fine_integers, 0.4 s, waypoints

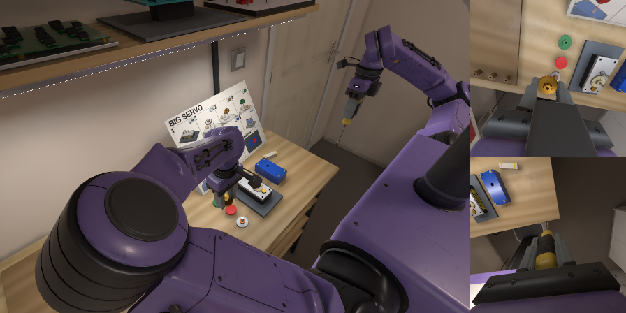R 319 -319 1140, 0 0 -100, 2 -100 0, 30. L 409 148 997, 1 -1 -100, 11 -99 1, 38. Base. Camera 108 388 1523, 54 -49 -68, -67 -75 1
31912,-31928,113980,-31402,-311,-5,2964,40926,14839,99728,31287,1664,87,3838,0,0,0

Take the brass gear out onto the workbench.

31911,-31926,113997,-31415,-312,-7,2043,39648,18892,90576,31359,1642,-2,0,-6,6,-5
